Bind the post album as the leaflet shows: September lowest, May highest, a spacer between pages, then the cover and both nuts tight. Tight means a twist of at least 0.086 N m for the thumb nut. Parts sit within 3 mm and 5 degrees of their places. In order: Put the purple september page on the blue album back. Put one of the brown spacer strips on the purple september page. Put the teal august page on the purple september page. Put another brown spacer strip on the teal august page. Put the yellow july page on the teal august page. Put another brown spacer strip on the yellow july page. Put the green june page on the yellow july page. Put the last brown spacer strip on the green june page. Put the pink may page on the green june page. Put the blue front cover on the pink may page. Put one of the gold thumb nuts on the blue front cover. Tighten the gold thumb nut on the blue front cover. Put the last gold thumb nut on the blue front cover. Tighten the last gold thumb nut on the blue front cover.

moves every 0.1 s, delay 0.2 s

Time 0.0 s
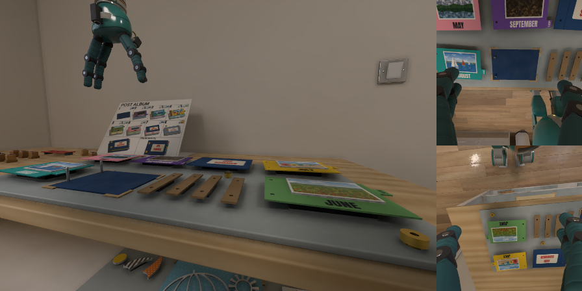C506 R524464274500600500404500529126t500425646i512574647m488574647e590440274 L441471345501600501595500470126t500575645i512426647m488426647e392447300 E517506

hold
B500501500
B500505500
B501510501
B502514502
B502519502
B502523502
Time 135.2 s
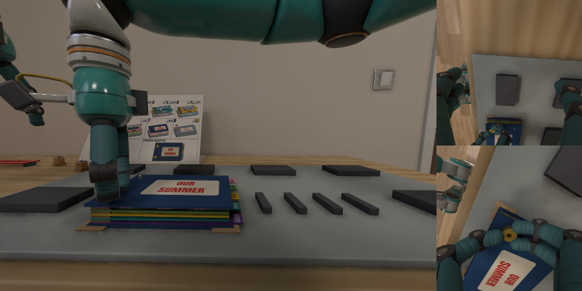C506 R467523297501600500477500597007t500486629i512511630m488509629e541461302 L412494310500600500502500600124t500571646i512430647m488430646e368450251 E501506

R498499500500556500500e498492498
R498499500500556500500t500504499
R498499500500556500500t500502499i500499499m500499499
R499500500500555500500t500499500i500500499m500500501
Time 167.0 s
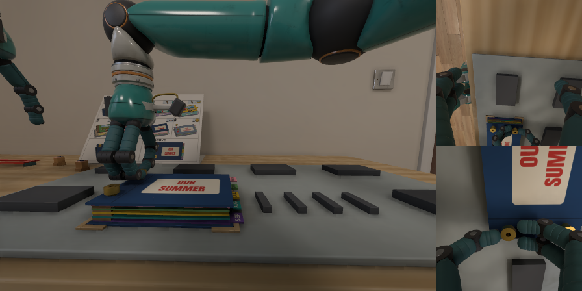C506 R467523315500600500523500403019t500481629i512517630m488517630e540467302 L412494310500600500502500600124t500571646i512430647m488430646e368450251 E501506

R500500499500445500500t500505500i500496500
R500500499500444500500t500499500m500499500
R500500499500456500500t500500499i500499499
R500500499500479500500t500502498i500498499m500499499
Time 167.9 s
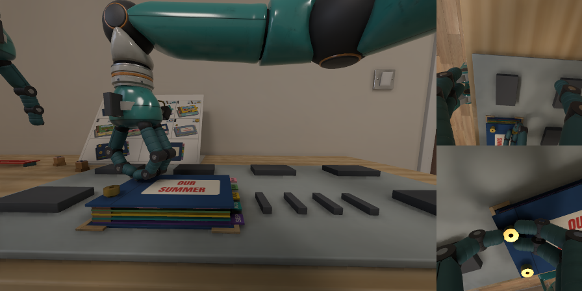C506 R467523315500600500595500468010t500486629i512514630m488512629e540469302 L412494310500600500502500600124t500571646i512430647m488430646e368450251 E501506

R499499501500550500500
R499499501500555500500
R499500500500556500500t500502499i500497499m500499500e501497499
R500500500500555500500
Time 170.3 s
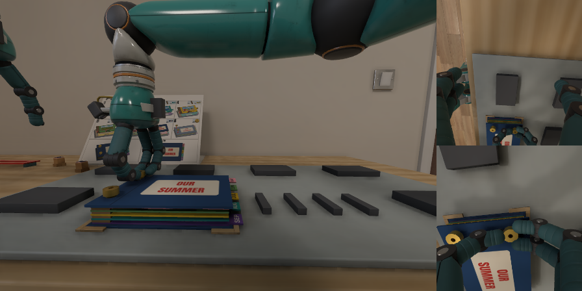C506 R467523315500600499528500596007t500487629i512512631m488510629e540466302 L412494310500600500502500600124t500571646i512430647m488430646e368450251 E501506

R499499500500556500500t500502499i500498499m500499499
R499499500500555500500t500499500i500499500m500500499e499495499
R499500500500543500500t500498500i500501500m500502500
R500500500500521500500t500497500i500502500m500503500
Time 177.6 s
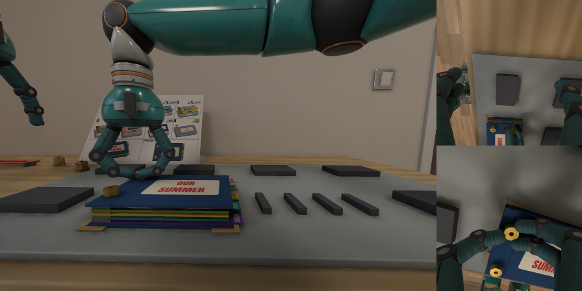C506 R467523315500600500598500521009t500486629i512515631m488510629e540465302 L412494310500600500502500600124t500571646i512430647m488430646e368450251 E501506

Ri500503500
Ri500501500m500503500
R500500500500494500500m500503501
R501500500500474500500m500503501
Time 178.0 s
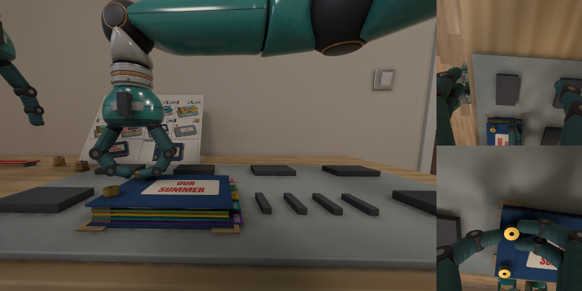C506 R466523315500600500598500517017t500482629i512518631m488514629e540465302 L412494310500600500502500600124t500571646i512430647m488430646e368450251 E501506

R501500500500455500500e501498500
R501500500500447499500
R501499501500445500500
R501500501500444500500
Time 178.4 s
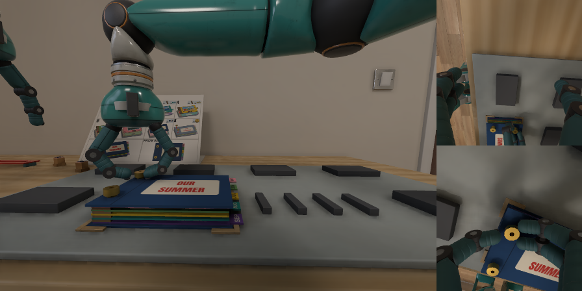C506 R467523315500600500581500559019t500482629i512518631m488517630e540464302 L412494310500600500502500600124t500571646i512430647m488430646e368450251 E501506

R502500501500444500500
R501500500500444500500e501499500
R500500501500445500500
R500500501500445500500
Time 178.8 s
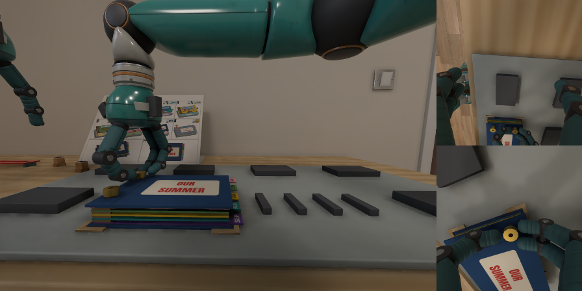C506 R467523315500600500500500600019t500481629i512518631m488517630e541466302 L412495310500600500502500600124t500571646i512430647m488430646e368450251 E501506

R500501501500444500500
R500500501500444500500
R500500501500445500500e500499500
R499500501500445500500
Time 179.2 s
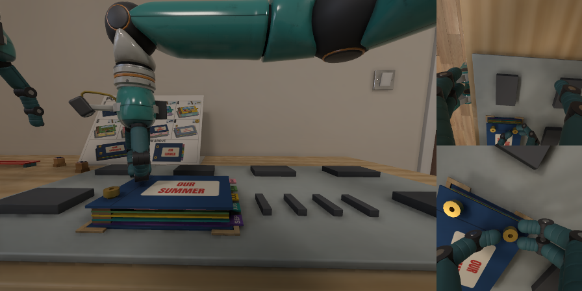C506 R467523315500600500427500568019t500481629i512518631m488517630e541468302 L412495310500600500502500600124t500571646i512430647m488430646e368450251 E501506

R499499501500444500500
R499500500500444500500
R500500500500444500500e500498500
R499500500500445500500
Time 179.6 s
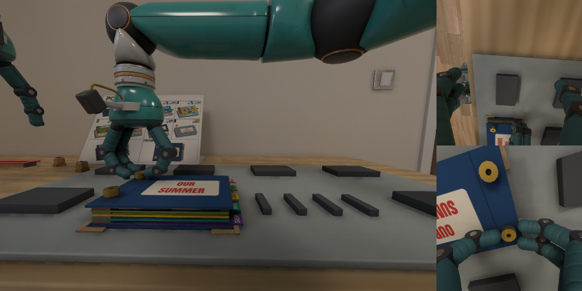C506 R467523316500600500400500502019t500481629i512518631m488517630e540468302 L412495310500600500502500600124t500571646i512430647m488430646e368450251 E501506

R499500500501445500500
R499501500500444500500
R500500500500444499500
R499500499500444500500e499498500
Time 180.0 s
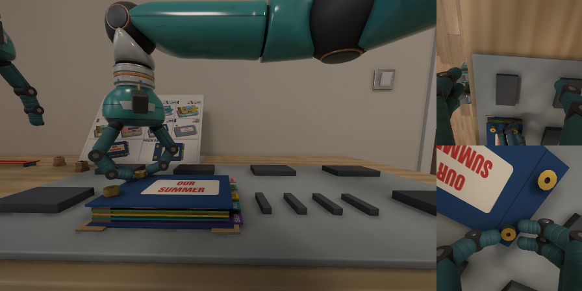C506 R467523316500600500438500421019t500481629i512518631m488517630e540468302 L412494310500600500502500600124t500571646i512430647m488430646e368450251 E501506

R499500499500445500500
R500500500500445500500
R500500499500445500500t500505501i500494500m500496501
R499501499500444500500e499499500
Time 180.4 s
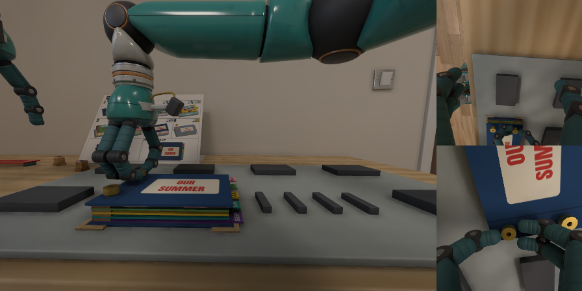C506 R466522316500600500506500400019t500481629i512518631m488517630e540468302 L412494310500600500502500600124t500571646i512430647m488430646e368450251 E501506

R499500499500444500500t500505500i500494499m500495500
R500500499500444500500t500500499i500499499m500500499
R500500499500450500500t500501498i500498498m500499499
R500500499500470500500t500503497i500497498m500498498
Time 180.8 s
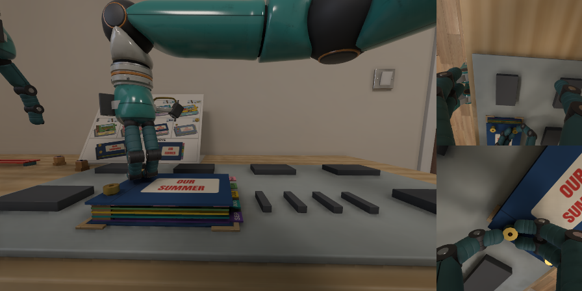C506 R466522315500600500578500437011t500485630i512514631m488513631e540468302 L412494310500600500502500600124t500571646i512430647m488430646e368450252 E501506

R500500500500489500500
Rt500504498i500495498m500497499
Rt500502499i500496498m500499500
R500500500500506500500t500501500i500497499m500501501
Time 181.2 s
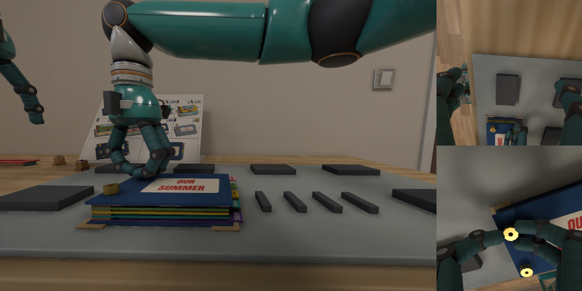C506 R466522315500600500595500470010t500486628i512514631m488511629e540468302 L412494310500600500502500600124t500571646i512430647m488430646e368450251 E501506

R500500500500526500500e501496499
R500500500500545500500
R500500501500554500500
R499500500500556500500m500499500
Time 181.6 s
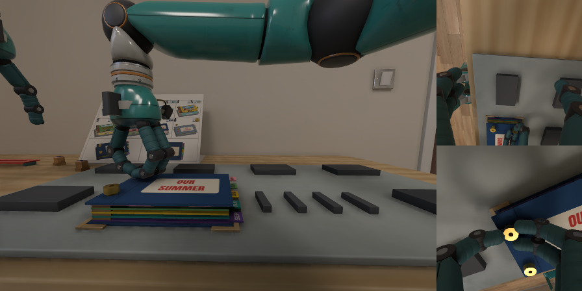C506 R466523315500600500585500447010t500486629i512513631m488511630e540468302 L412494310500600501502499600124t500571646i512430647m488430646e368450251 E501506

R499499500500556500500t500502499e500497500
R499500500500556500500i500497499
R499500500500555500500t500503498m500499499
R499500500500555500500i500497498m500498499
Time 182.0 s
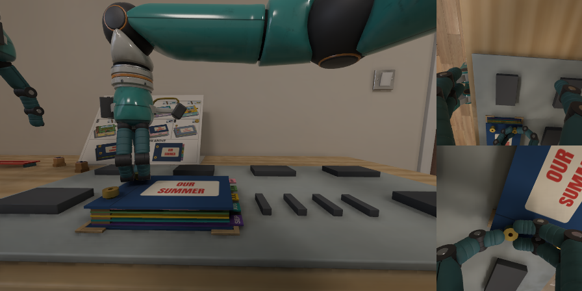C506 R466523315500600500508500400009t500486629i512513630m488511630e540468302 L412494310500600500502500600124t500571646i512430647m488430646e368450251 E501506

R499500500500556500500t500504498i500497498e500497500
R499499500500556500500i500496498m500498499
R499499500500556500500
R499499500500556500500
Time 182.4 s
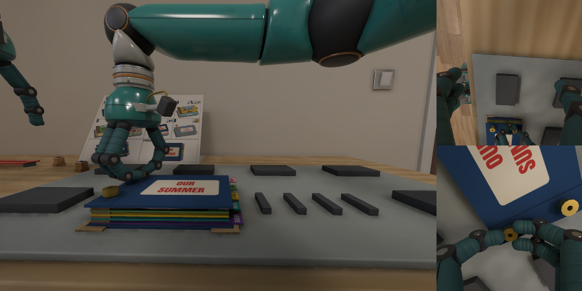C506 R467523316500600500440500420008t500486629i512512630m488510629e540467302 L412494310500600500502500600124t500571646i512430647m488430646e368450251 E501506

R499500500501555500500
R499500500501555500500e500497500
R499499500500556500500
R499499500500556500500
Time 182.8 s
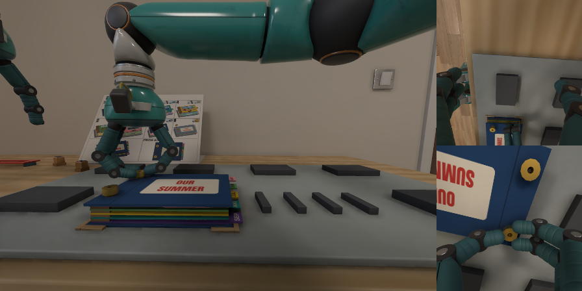C506 R467523316500600500401500490008t500486629i512511630m488510629e540467302 L412494310500600500502500600124t500571646i512430647m488430646e368450251 E501506

R499499500500556500500e501497499
R499500500500556500500
R499500500500556500500
R499500500500556500500e500498500
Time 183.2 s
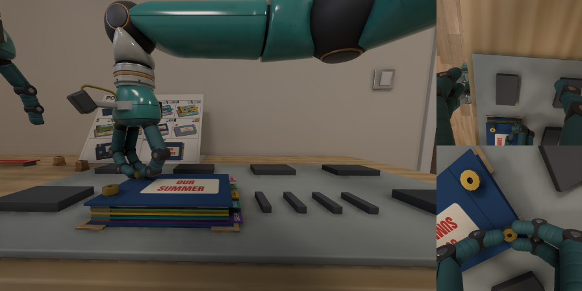C506 R467523315500600500426500567008t500486629i512511630m488510629e540467302 L412494310500600501502499600124t500571646i512430647m488430646e368450251 E501506

R499499500501556500500
R498499500501555500500
R498499500500555501500
R498499500500556501500t500505498i500498499m500498499e499497500
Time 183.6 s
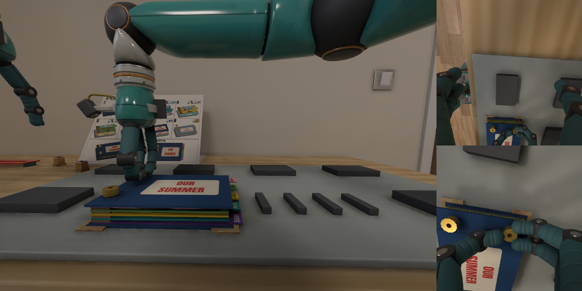C506 R467523315501600500499500600008t500486629i512511630m488510629e540466302 L412494310500600500502500600124t500571646i512430647m488430646e368450251 E501506

R498499500500556500500
R498499500500556500500t500503499
R499500501500556500500t500501500i500499500m500499500e500495499
R499500501500551500500t500498500i500500499m500501500
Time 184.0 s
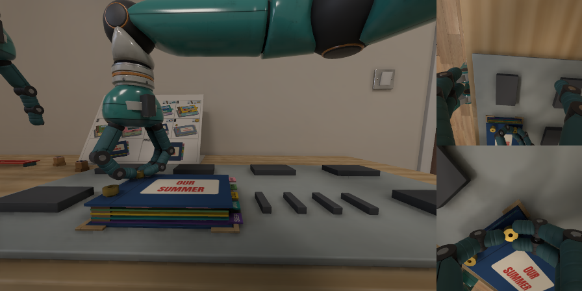C506 R467523315500600500573500568008t500487629i512512630m488511629e540465302 L412494310500600500502500600124t500571646i512430647m488430646e368450251 E501506

R499499501501531500500t500497500i500502500m500502500
Rt500496499i500503499m500503499
R500500500500501500500t500496500m500503500
Rt500498500i500502500m500503500
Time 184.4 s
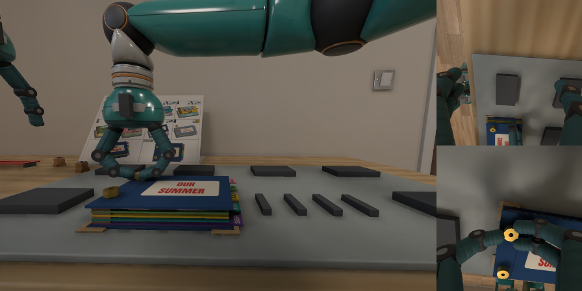C506 R466523315500600500599500516013t500484629i512514631m488513629e540465302 L412495310500600500502500600124t500571646i512430647m488430646e368450251 E501506

R500500500500495500500i500502500
R500499499500475500500i500501500m500501500
R501499499500455500500i500501500m500501500
R501500500500446500500m500502500
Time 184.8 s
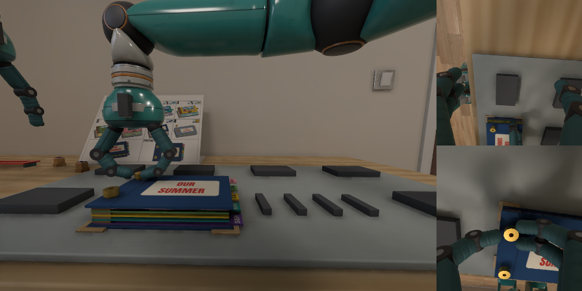C506 R466523315500600500595500531017t500482629i512516630m488515629e540465302 L412495310500600500502500600124t500571646i512430647m488430646e368450251 E501506

R501500500500444499500m500502501e500500500
R501500500500444500500
R501500500500445500500i500501500
R501500501500444500500e501500500
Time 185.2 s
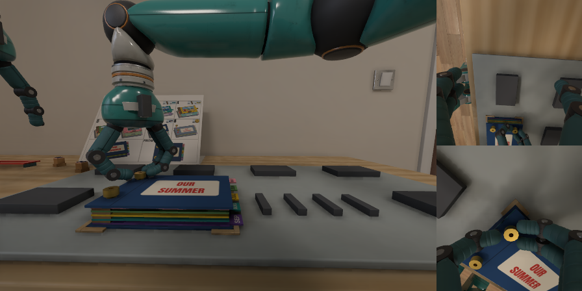C506 R467523315500600500551500586018t500482629i512517630m488517630e540466302 L412494310500600500502500600124t500571646i512430647m488430646e368450251 E501506

R500500501500444500500
R500500501500445500500
R500500500500444500500
R500500501500444500500e500500500
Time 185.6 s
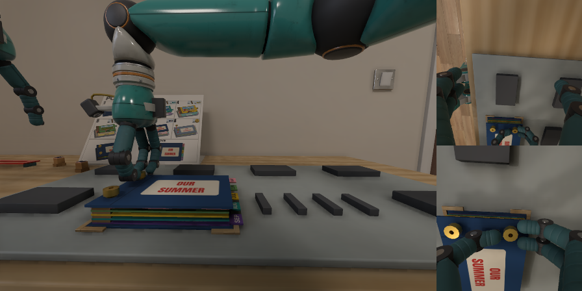C506 R467523315500600500471500596019t500482629i512518630m488517630e541467302 L412494310500600500502500600124t500571646i512430647m488430646e368450251 E501506

R501500501500445499500
R500500501500445500500
R499500500500444500500
R500501501500444500500e499499500
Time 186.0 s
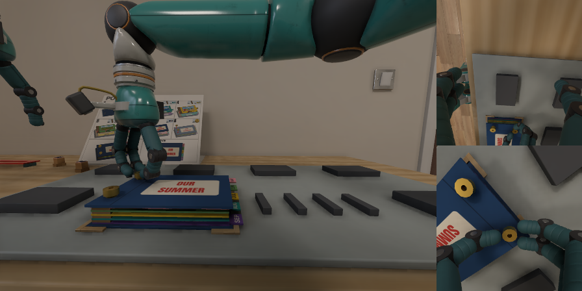C506 R467523315500600500406500534019t500482629i512518630m488517630e541467302 L412494310500600500502500600124t500571646i512430647m488430646e368450251 E501506

R499500500500444500500
R499499500500444500500
R499500500500445500500
R500500500500445500500e500499500
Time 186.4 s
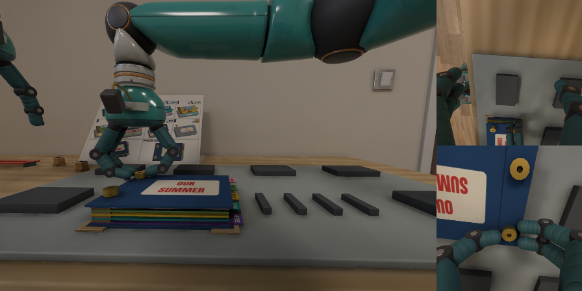C506 R467523315500600500412500453019t500482629i512518630m488517630e540468302 L412494310500600500502500600124t500571646i512430647m488430646e368450251 E501506

R499500500500444500500
R499500500500444500500
R499501499500444500500
R500500499500445500500e499499500
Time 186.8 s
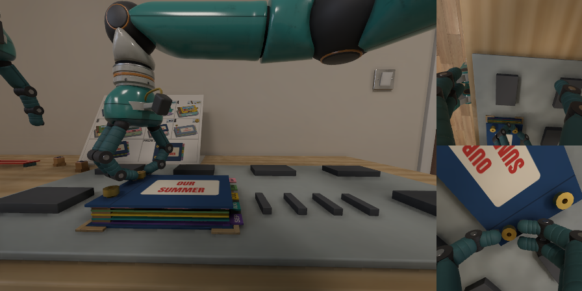C506 R467523316500600500475500403019t500482629i512518630m488517630e540468302 L412494310500600500502500600124t500571646i512430647m488430646e368450251 E501506

R500500499500445500500t500505500i500495500m500495500
R500500500501444500500
R499501499500444500500
R500501499500444500500t500498500i500495500m500495500e501499500
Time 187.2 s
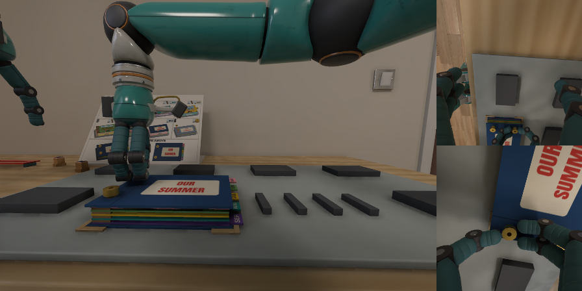C506 R467523315500600500545500410015t500484629i512516630m488515630e540469302 L412494310500600500502500600124t500571646i512430647m488430646e368450251 E501506

R500501499500450500500i500499500m500495500
R500501500500469500500m500495500
Rt500503499i500497499m500499499
Rt500509496i500492496m500496497
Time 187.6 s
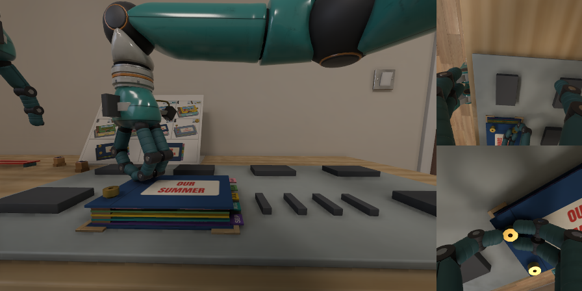C506 R467523315500600500594500466011t500483629i512513631m488510630e540469302 L412494310500600500502500600124t500571646i512430647m488430646e368450251 E501506

Rt500513493i500488494m500492495
R500500500500505500500t500510494i500490494
R500499500500524500500t500508496i500491496m500493497
R499499500500544500500
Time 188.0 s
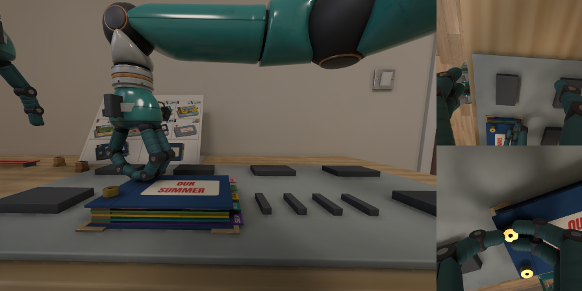C506 R467524315500600500594500467006t500487628i512511630m488508629e540469302 L412494310500600500502500600124t500571646i512430647m488430646e368450251 E501506

R499500500500553500500e499497500
R499500500500553500500t500510494i500490495m500492496
R499499500500553500500t500511493i500489494m500492495
R499499500500554500500t500512492i500488493m500491494
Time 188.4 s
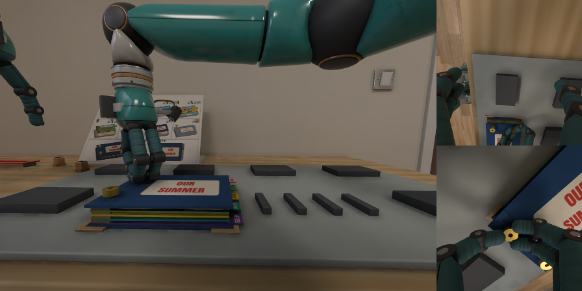C506 R466523315500600500549500413005t500487628i512511630m488507630e540468302 L412494310500600500502500600124t500571646i512430647m488430646e368450251 E501506

R499500500500554500500m500491495e498498500
R499499500500553500500t500513492i500487493m500490495
R498499500500554500500
R498499500500554500500
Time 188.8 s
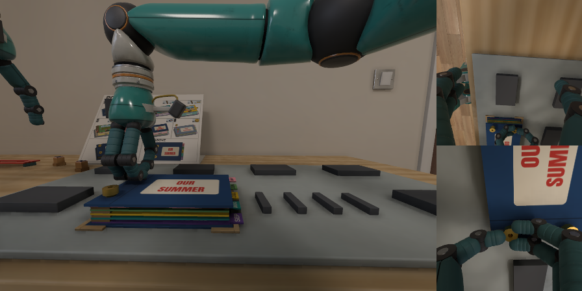C506 R467523316500600500482500402005t500487628i512511630m488507629e540468302 L412494310500600500502500600124t500571646i512430647m488430646e368450251 E501506

R498499499500553500500t500513492m500494497e500497499
R498500499500553500500
R498500500500554500500m500498499
R499500500500554500500
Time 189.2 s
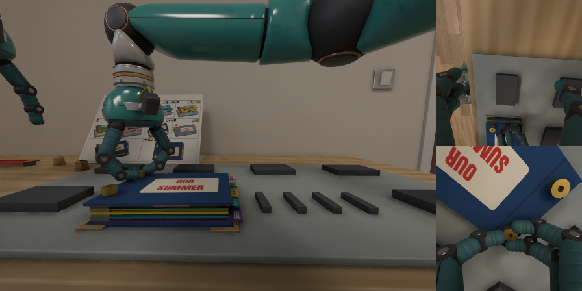C506 R467523316500600500417500444002t500487628i512511630m488502628e540468302 L412494310500600501502499600124t500571646i512430647m488430646e368450251 E501506

R499500500501554500500e500497500
R499500500501554500500
R498500500500554500500
R499500501500554500500e499499500
